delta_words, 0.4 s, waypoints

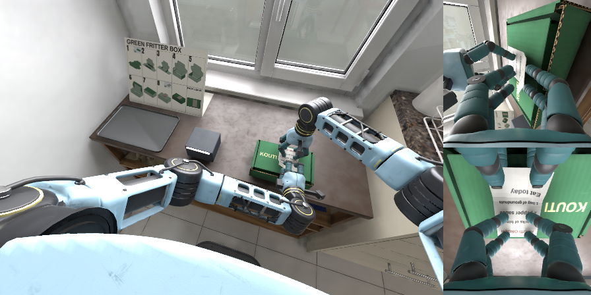R 268 586 372, 0 100 1, -96 0 29, 26, tips 19 -21 131, 19 21 131, -19 20 131, -19 -21 131. L 244 571 293, 25 46 85, -13 89 -44, 18, tips 19 21 132, 19 -13 130, -19 -13 131, -19 18 130. Base. Head 17 56. Camera 1408, 0 83 56, 100 0 0

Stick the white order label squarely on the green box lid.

R right 1 down 5 tipnear 1 close 1t500500500i500500500m500504501r500500500 L left 2 up 2 near 15 tipaway 0 open 6t500499498i500493501m500493501r500501500 B500500500
